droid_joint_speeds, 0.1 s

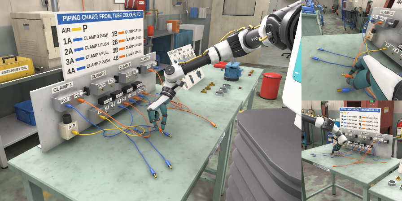R joints -24 75 90 125 -42 -37, 330 -441 45, -12 45 -88, 96 27 1, 1, tips 15 34 125, 16 56 126, 7 44 67, -10 41 59, -22 41 54. Torso joints 389. Base. Camera 394 428 528, -3 -92 -38, -100 3 1

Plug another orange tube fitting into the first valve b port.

[-0.22, 0.09, -0.07, 0.36, 0.08, -0.35, 1.00, 0.000, 0.000, 0.000, 0.000, 0.000, 0.000, 0.000, 0.000, 0.000, 0.000, 0.000, 0.000, 0.000, 0.000, 0.000, 0.000, 0.000, 0.000, 0.00]
